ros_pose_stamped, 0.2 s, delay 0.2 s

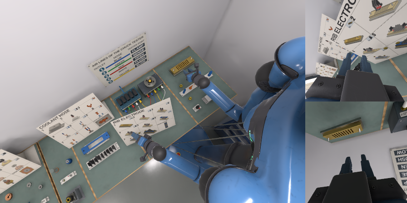R 425 -356 212, 67 -44 -60, 53 85 -3, 27. L 454 241 241, 82 1 -58, -57 -14 -81, 27. Base. Camera 277 228 1157, 22 -24 -94, -82 -57 -5
right_pose: {position: {x: 0.4255, y: -0.3560, z: 0.2117}, orientation: {x: 0.241, y: 0.860, z: -0.136, w: 0.428}}
right_gripper: {position: 0.0273}
left_pose: {position: {x: 0.4538, y: 0.2413, z: 0.2407}, orientation: {x: -0.670, y: 0.582, z: -0.345, w: 0.305}}
left_gripper: {position: 0.0273}
base: {forward: 0.0000, left: 0.0000, turn_left: 0.000}

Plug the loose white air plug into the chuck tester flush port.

finished: true
